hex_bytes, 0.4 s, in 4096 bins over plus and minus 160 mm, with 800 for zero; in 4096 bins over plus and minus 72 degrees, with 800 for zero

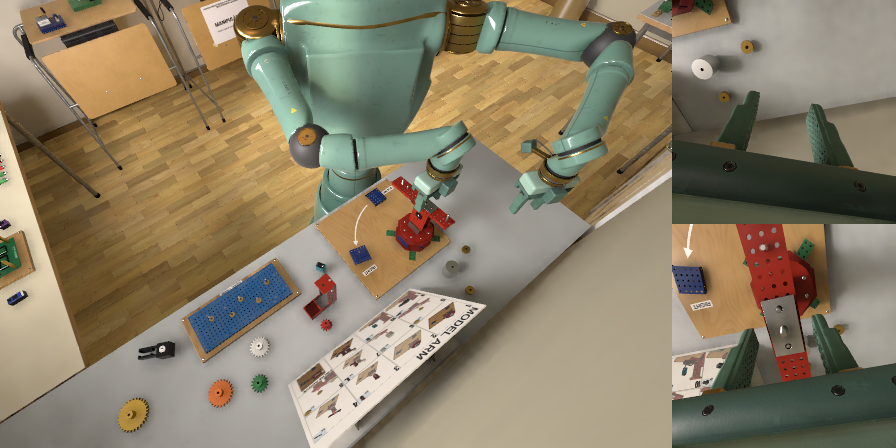R 228 701 464, 0 100 -1, 80 0 60, 53. L 460 682 432, 0 100 -1, 98 0 20, 47. Base. Camera 913, -1 87 49, 100 1 0

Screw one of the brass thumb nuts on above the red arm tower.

9405BB6D17FB8098008447F87909098028017C7946800800800
